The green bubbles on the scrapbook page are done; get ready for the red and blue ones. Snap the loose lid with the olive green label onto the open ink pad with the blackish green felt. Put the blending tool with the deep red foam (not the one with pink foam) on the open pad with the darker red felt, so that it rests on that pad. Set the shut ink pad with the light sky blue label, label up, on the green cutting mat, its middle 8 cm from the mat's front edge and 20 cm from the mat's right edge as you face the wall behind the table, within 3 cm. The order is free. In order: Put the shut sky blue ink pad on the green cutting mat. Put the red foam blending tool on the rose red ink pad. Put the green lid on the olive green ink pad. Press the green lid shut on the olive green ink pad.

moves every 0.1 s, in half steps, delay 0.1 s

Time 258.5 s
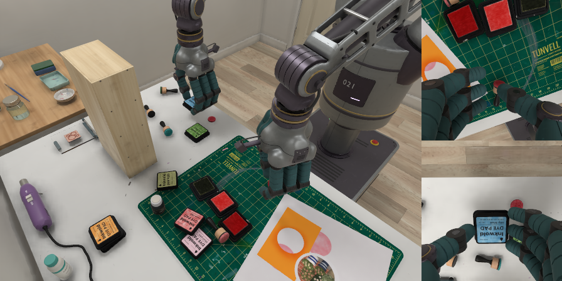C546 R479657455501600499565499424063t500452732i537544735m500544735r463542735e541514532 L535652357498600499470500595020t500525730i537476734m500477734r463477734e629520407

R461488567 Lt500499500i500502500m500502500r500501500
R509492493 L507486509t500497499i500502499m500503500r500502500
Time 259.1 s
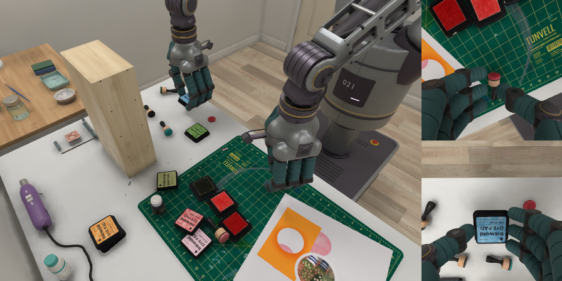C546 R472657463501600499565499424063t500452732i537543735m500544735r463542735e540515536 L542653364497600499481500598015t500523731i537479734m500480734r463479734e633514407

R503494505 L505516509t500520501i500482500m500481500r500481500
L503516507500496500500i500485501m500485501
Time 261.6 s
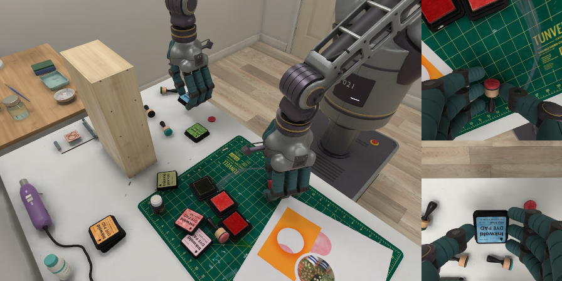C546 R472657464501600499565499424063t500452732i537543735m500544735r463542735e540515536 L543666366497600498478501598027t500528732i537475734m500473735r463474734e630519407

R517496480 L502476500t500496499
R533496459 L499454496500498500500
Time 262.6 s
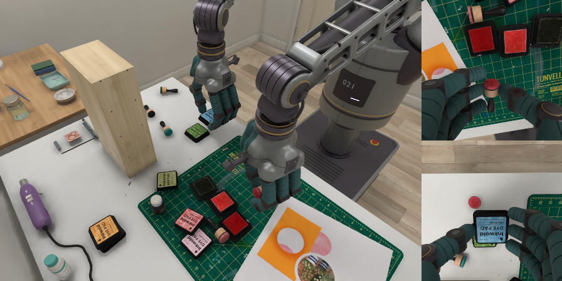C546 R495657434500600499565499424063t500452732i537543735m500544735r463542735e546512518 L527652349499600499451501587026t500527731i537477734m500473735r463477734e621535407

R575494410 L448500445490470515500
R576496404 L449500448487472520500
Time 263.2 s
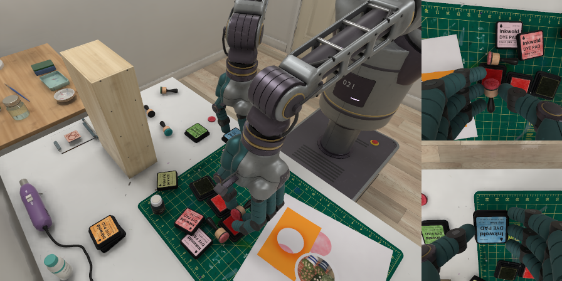C546 R517657406501600500565499424063t500452732i537543735m500544735r463542735e553515500 L512652334485598488428498570026t500527731i537477734m500473735r463477734e616550407

R575494406e527532429 L486518488495492507500
R573494406e530536426 L495512495
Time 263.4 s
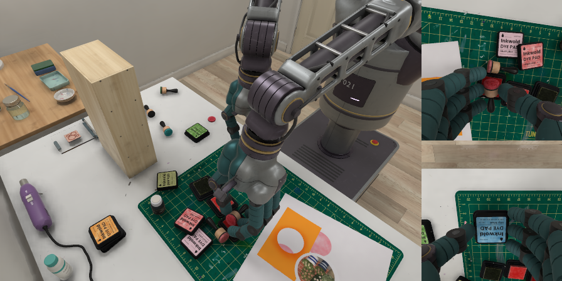C546 R524657397501600500565499424063t500452732i537543735m500544735r463542735e556517493 L510654332483597486425497567026t500527731i537477734m500473735r463477734e616551407

R568500411
R558512426
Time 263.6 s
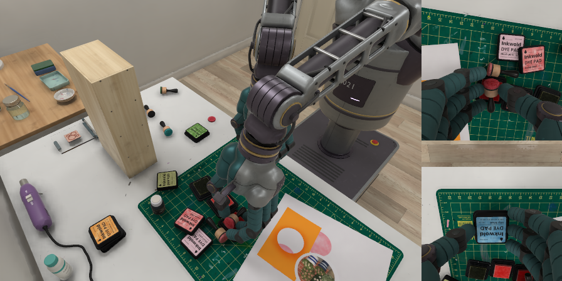C546 R532657387501600500565499424063t500452732i537543735m500544735r463542735e559520486 L509656331482597485425496566026t500527731i537477734m500473735r463477734e615553407

R540526450 L503496505498500502500
R522536475
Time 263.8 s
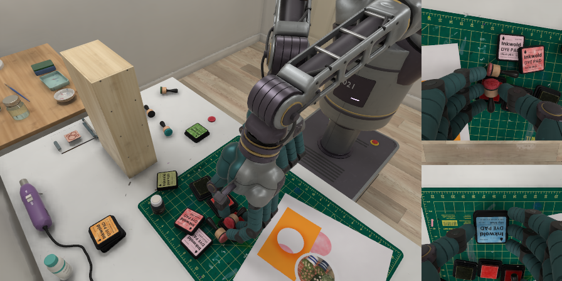C546 R537659380501600500565499424063t500452732i537543735m500544735r463542735e562523479 L509655331482597485425496566026t500527731i537477734m500473735r463477734e615552407

R507530493
R502516502
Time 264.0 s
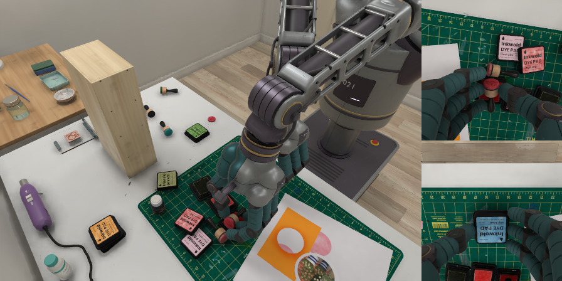C546 R539663378501600500566500424063t500452732i537543735m500544735r463542735e564526476 L509656331481597484425496566026t500527731i537477734m500473735r463477734e616550407

hold
hold
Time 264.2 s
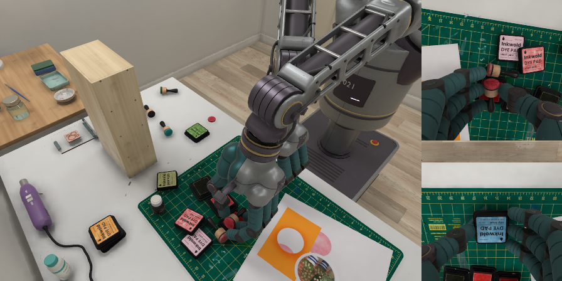C546 R539664378501600500566499425063t500452732i537543735m500544735r463542735e564527475 L509655331481597484425496566026t500527731i537477734m500473735r463477734e616550407

hold
hold
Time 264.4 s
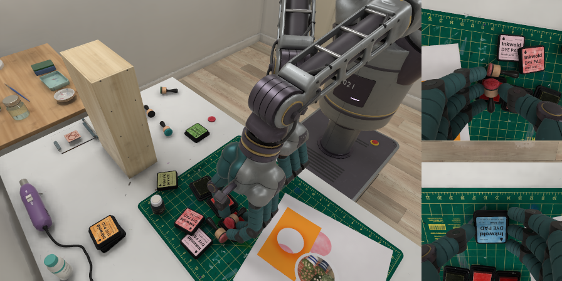C546 R539664378501600499566499425063t500452732i537543735m500544735r463542735e563527476 L509655331481597484425496566026t500527731i537477734m500473735r463477734e616550407

L504496503
L503496505
R499496506 L503496507
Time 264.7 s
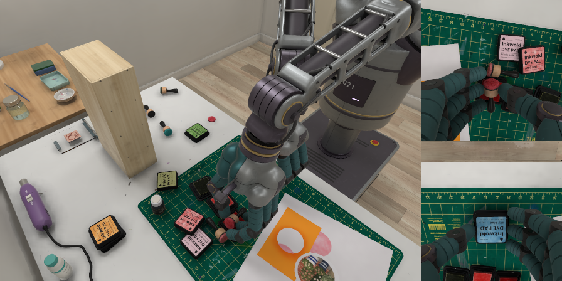C546 R539664378501600499566499425063t500452732i537543735m500544735r463542735e563527476 L509656331481597484425496566026t500527731i537477734m500473735r463477734e616550407

hold
hold
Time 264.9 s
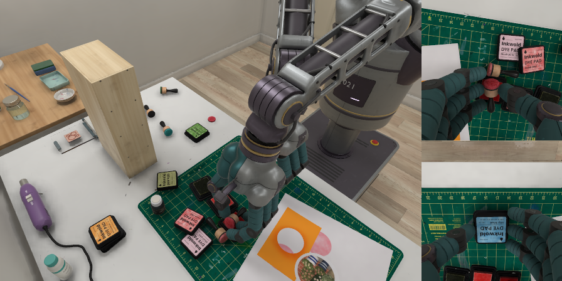C546 R539664378501600499566498425063t500452732i537543735m500544735r463542735e563527476 L509656331481597484425496566026t500527731i537477734m500473735r463477734e616550407

hold
R502510498502500500500 L505508505
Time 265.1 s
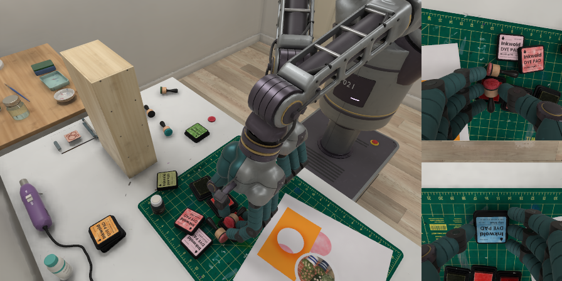C546 R538664378501600499566498425063t500452732i537543735m500544735r463542735e563527476 L509655332481597484425497566026t500527731i537477734m500473735r463477734e616549407

R505522495 L507520507502500500500
R505528495502500498500 L507526505
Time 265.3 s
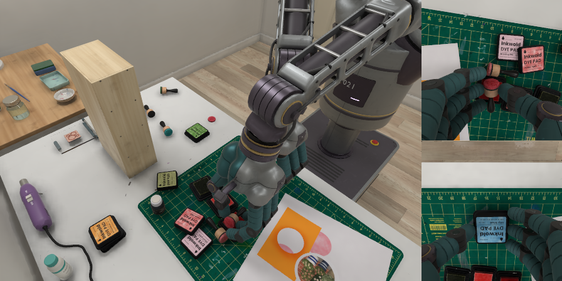C546 R538665378501600499566499425063t500452732i537543735m500544735r463542735e563527476 L509656332481597484425497566026t500527731i537477734m500473735r463477734e616549407

R502520498m500498499 L506520503t500498500
Rt500501500i500499500m500499500 L503506505500500500500t500499500m500501500
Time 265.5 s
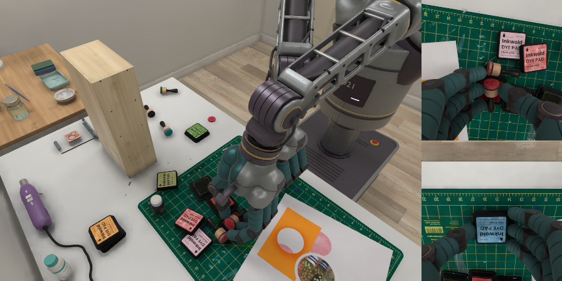C546 R539668378501600500566499425063t500452732i537543735m500544735r463542735e563530474 L510659332481597485425496566026t500527731i537477734m500473735r463477734e616551406

R502498502t500499500i500501500m500501500r500501500 Lt500501500i500499500m500499500r500499500
Rt500498500i500502500r500502500 Lt500501500i500498500m500498500r500498500
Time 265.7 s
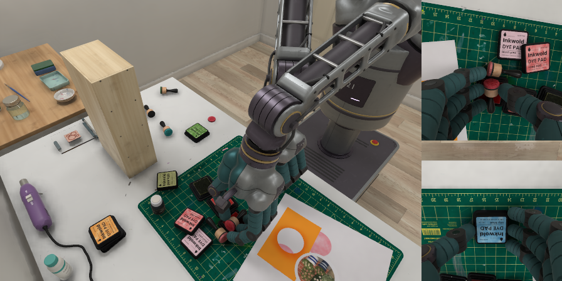C546 R539670377502600500566499425064t500452732i537543735m500544735r463541734e563531474 L510661332481597485425496566026t500527732i537477734m500473735r463477734e616551406

Rt500498500i500503500m500502500r500503500 Lt500502500i500497500m500498500r500497500
Rt500497500i500503500m500503500r500503500 Lt500503500i500497500m500497500r500497500
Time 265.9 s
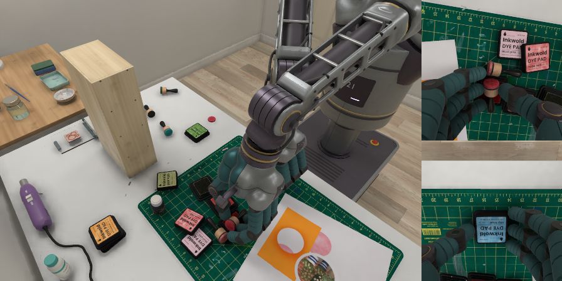C546 R539670377502600500566499425066t500451732i537544735m500545735r463542735e563531474 L510661332481597485425496566028t500528732i537477734m500472735r463476734e616551406

Rt500494500i500506500m500507500r500507500 Lt500507500i500492501m500494500r500493501
Rt500491500i500510500m500511500r500512500 Lt500508500i500491501m500494500r500492501
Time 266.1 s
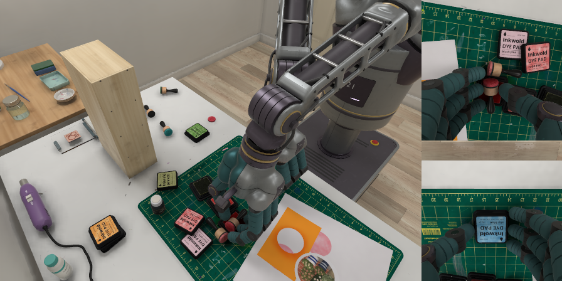C546 R539670377502600500566499425068t500450732i537546735m500546735r463544735e563531474 L510661332481597485425496566030t500529732i537475734m500471735r463474734e616551406

Rt500493500m500508500r500510500
Li500496500r500496500
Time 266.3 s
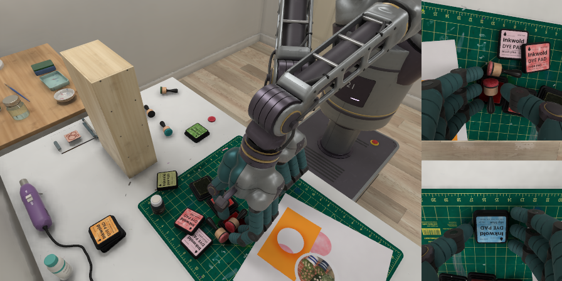C546 R539670377502600500566499425077t500446732i537551735m500551735r463550735e563531474 L510661332481597485425496566039t500534732i537470734m500467735r463470734e616551406

Lt500502500i500498500
hold
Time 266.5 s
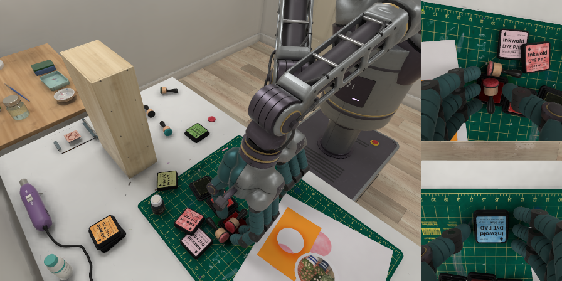C546 R539670377502600500566499425085t500442732i537555735m500555735r463555735e563531474 L510661332481597485425496566044t500537732i537466735m500465735r463466734e616551406

Lr500499500
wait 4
R502496500
hold
hold
